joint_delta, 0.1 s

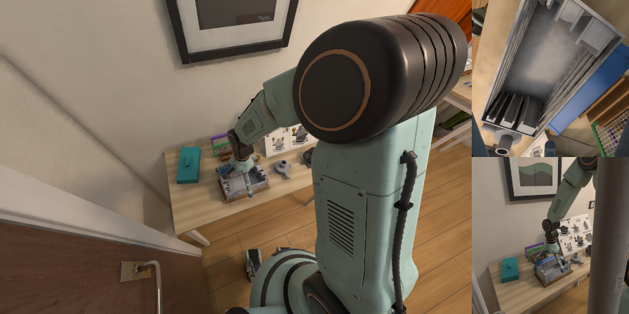R joints -24 23 120 -7 30 12, 369 168 904, 0 -1 -100, 95 30 0, 142, tips 0 -106 132, 92 53 132, -92 53 132. Torso joints 284. Base. Camera 43 207 1523, 56 -3 -83, -5 -100 0

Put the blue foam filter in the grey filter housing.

R500508501498490502500t500501500i500500500m500500500 B500500500
